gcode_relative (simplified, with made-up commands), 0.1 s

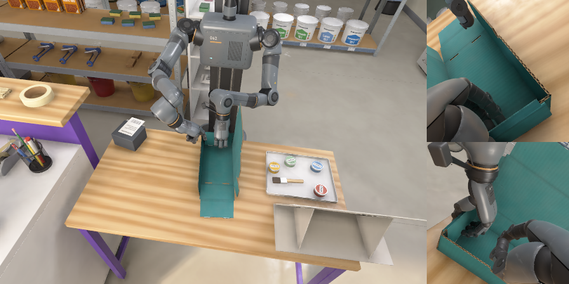R 640 -94 937, -9 -5 -99, -11 99 -4, 0, tips 35 77 95, 30 110 121, 6 40 65, -13 38 59. L 526 17 835, -32 -4 -95, -94 -14 32, 20, tips 17 -31 123, 25 -67 124, 6 -69 124, -15 -71 121. Base. Camera 1391 76 1752, -68 -6 -73, -13 99 3

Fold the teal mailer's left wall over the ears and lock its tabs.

T2 G91 G1 X0.0 Y0.0 Z0.0 A0.0 B0.0 C0.0 S4.5
T2 M100 (index) -0.1 1.4 0.2
